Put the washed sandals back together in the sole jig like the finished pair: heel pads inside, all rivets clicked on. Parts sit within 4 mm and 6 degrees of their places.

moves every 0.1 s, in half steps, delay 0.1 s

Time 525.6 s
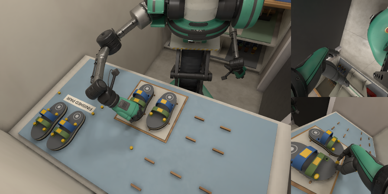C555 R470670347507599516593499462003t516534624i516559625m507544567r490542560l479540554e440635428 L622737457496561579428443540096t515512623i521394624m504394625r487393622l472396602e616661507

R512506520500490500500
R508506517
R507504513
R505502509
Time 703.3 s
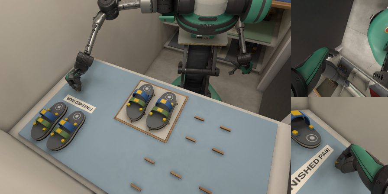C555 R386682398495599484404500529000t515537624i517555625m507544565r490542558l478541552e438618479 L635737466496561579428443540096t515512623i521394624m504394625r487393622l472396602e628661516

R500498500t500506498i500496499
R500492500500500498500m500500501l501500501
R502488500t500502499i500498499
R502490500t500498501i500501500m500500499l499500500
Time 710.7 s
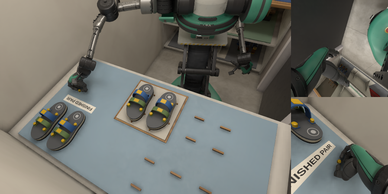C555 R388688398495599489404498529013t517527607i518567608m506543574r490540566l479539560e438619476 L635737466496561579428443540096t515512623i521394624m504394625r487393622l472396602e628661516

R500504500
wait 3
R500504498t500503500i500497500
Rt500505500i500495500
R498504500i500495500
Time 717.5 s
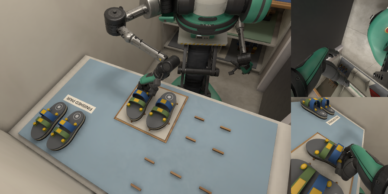C555 R482676376494598481409503541003t518534606i518558608m506544564r490542557l478541553e453612434 L635737466496561579428443540096t515512623i521394624m504394625r487393622l472396602e629661516

hold
R502502500
R504502502
R504504502
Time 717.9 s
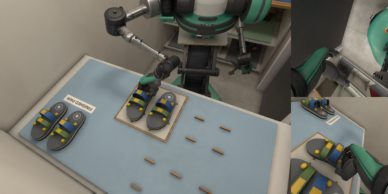C555 R483676376494598481409503541003t518534606i518558608m506544564r490542557l478541553e453612433 L635737466496561579428443540096t515512623i521394624m504394625r487393622l472396602e629661516

R502504500
hold
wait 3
R498500500
R498502500
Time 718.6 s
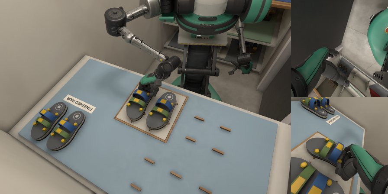C555 R483677376494598481409503541003t518534606i518558608m506544564r490542557l478541553e453612433 L635737466496561579428443540096t515512623i521394624m504394625r487393622l472396602e628661516

hold
hold
hold
R500502500
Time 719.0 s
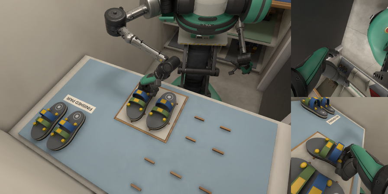C555 R483677376494598481409503541003t518534606i518558608m506544564r490542557l478541553e453612433 L635737466496561579428443540096t515512623i521394624m504394625r487393622l472396602e628661516

R500506500
R500506500
R500506500
R500504500t500501500r500501500
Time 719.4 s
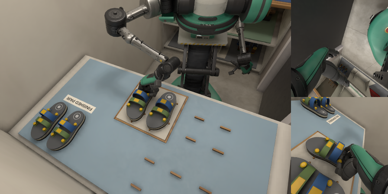C555 R483678376494598481409503541002t518534606i518558608m506544564r490542557l478541553e453613433 L635737466496561579428443540096t515512623i521394624m504394625r487393622l472396602e628661516

Ri501497498m500500501r500500501
Rm500500502r500500502l501500501
Rt500501499m500500503
Rt500502499i500496499l500499501
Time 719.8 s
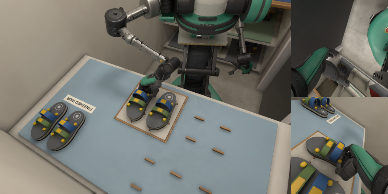C555 R483678376494598481409503541003t518533606i519558608m506544566r490542559l479541553e453613433 L635737466496561579428443540096t515512623i521394624m504394625r487393622l472396602e628661516

R498502500t500503498i500495498m500500501
R498504502m500500498r500500499l500500499
R500506502r500501498
R500506500t500504498i501495497m500500497l500501498
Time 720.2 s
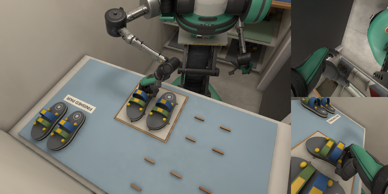C555 R483679376494598481409503541002t518533606i518557608m506544565r490542558l478541553e453613433 L635737466496561579428443540096t515512623i521394624m504394625r487393622l472396602e628661516

R498508500t500505498i501494497r500501498
R498510502t500506498i501493497m500501498
R498510502t500506498l500501499
Rt500507497i501492496
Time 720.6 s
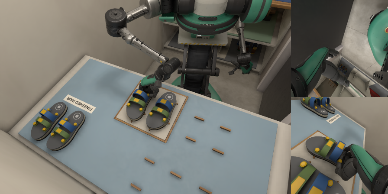C555 R483679376494598481409503541002t518534605i519557607m506545563r490543557l478541551e453613433 L635737466496561579428443540096t515512623i521394624m504394625r487393622l472396602e629661516

Rt500508497r500500499
hold
hold
hold
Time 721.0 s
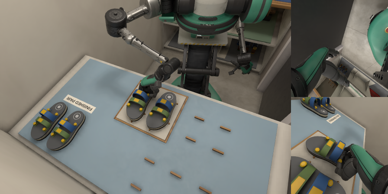C555 R483679375494598481409503541002t518534605i519557606m506545563r490543556l478542551e453613433 L635737466496561579428443540096t515512623i521394624m504394625r487393622l472396602e628661516

hold
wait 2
R498502502t500506498i501492497
R498498502t500505499i501494498
R498494502t500504499
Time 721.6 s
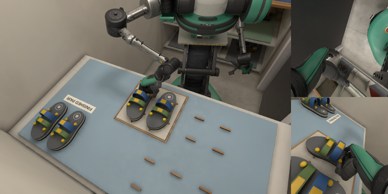C555 R483679376494598481409503541002t518534605i519557607m506545563r490543556l478542551e453613433 L635737466496561579428443540096t515512623i521394624m504394625r487393622l472396602e629661516

R498490502i501495498
Rt500502499i501497499
Rt499501499i500498499m500499501r500500501l501499501
R500498500m500499503r500499502l501499502
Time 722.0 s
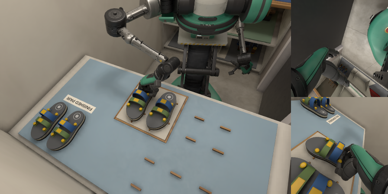C555 R483678376494598481409503541003t518534607i519557608m506545563r490543556l478542551e453613433 L635737466496561579428443540096t515512623i521394624m504394625r487393622l472396602e628661516

Ri500498499m500499504r500499503l501499503
hold
R502496500m500500502r500500502
R502494500
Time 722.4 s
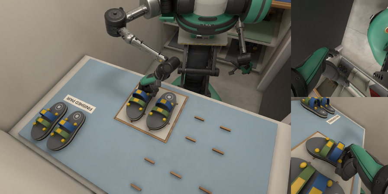C555 R483678376494598481409503541002t517534606i518558608m506544567r490542559l479541554e453613433 L635737466496561579428443540096t515512623i521394624m504394625r487393622l472396602e628661516

hold
hold
hold
R500502500
R500504500
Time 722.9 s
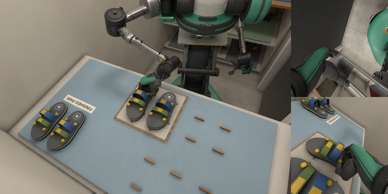C555 R483677376494598481409503541002t517534606i518558608m506544567r490542560l479541554e453613433 L635737466496561579428443540096t515512623i521394624m504394625r487393622l472396602e628661516

R500506502
R500506502
R500506502
R500506500
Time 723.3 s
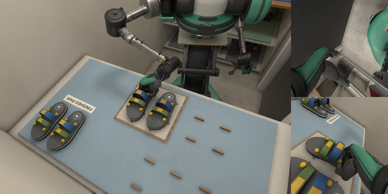C555 R483678376494598481409503541002t517534606i518558608m506544567r490542560l479541554e453613433 L635737466496561579428443540096t515512623i521394624m504394625r487393622l472396602e628661516

hold
hold
hold
R498502500t500501499
R496502498t500502499i500497498
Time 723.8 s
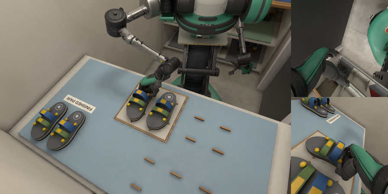C555 R483679376494598481409503541002t517534606i518558608m506544567r490542560l479541554e453613433 L635737466496561579428443540096t515512623i521394624m504394625r487393622l472396602e629661516

Ri501496498m500500499r500500499l500500499
Rm500500498r500500498
hold
Rl500500499
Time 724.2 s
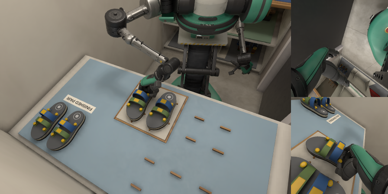C555 R483679375494598481409503541002t517534606i519557607m507544566r490542559l478541553e453613433 L635737466496561579428443540096t515512623i521394624m504394625r487393622l472396602e629661516

Ri500497499r500501499
R498500500
R500498500i500498499m500500499
Rt500501500i500499500m500500499r500499500
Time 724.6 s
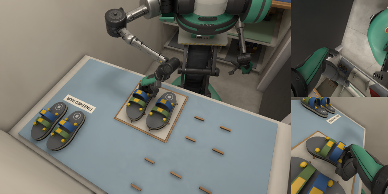C555 R483679375494598481409502541002t517534606i518557608m507544565r490543558l478541552e453613433 L635737466496561579428443540096t515512623i521394624m504394625r487393622l472396602e629661516

Rt500499500i501500500m500500501
Rt500498500i500501500m500500501
Rt500498500i500502499
Rt500497500i500503499
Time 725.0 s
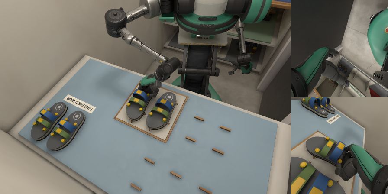C555 R483679375494598481409503541004t517532606i519559608m507544566r490542558l478541552e453613433 L635737466496561579428443540096t515512623i521394624m504394625r487393622l472396602e628661516

Rt500495500i499506500m500500501r500500502l500500501
Ri499506500m500499505r500499504
Rt500499500m500500506r500499504l501498503
Rm500500506r500500504l501498504
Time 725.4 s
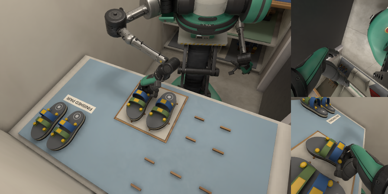C555 R483679375494598481409503541012t517527606i518565607m507543570r490541561l478540554e453613433 L635737466496561579428443540096t515512623i521394624m504394625r487393622l472396602e628661516

Rr500501503l501498503
Rm500500502r500500502l500500502
Rm500500501r500500502l500500502
hold
Rr500499501l500500502
